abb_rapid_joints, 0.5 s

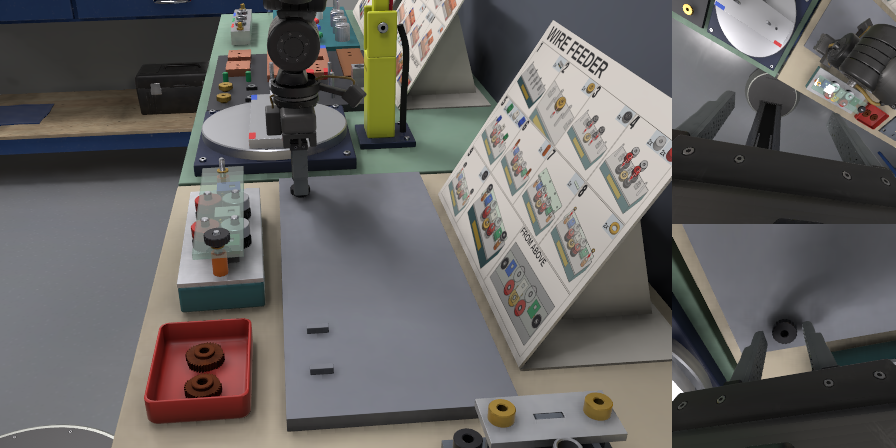R joints 83 15 -117 85 -61 -4 -3, 523 -147 43, 0 0 -100, -28 -96 0, 43. L joints 141 -4 -119 96 -51 48 -167, 457 -10 447, 0 0 -100, 0 -100 0, 110. Torso joints 863. Camera 196 -1110 504, 33 82 -47, 93 -38 -2
T_ROB_R: MoveAbsJ [83.5,15.2,-116.7,85.3,-61.3,-4.1,-3.2], vmax, fine, tool0;
T_ROB_R: g_MoveTo 43.2;
T_ROB_L: MoveAbsJ [141.4,-3.8,-119.0,95.7,-50.9,47.9,-166.8], vmax, fine, tool0;
T_ROB_L: g_MoveTo 110.0;
Set_torso [863.0];

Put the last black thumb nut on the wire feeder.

T_ROB_R: MoveAbsJ [82.5,15.0,-117.0,84.1,-60.5,-4.5,-4.0], vmax, fine, tool0;
